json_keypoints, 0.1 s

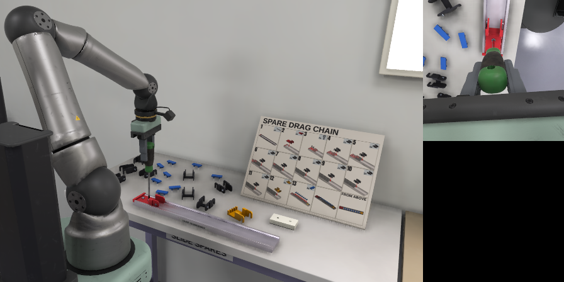R 379 119 181, 0 1 -100, -99 -14 0, 32. Base. Camera -469 -567 603, 83 45 -32, 48 -88 2
{"arm": {"points": [379.0, 118.6, 301.4, 404.9, 123.0, 181.5, 353.9, 115.6, 181.3]}, "base": [0.0, 0.0, 0.000]}

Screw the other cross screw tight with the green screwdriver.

{"arm": {"points": [379.0, 118.6, 299.4, 400.3, 122.3, 179.5, 358.4, 116.3, 179.3]}, "base": [0.0, 0.2, 0.000]}
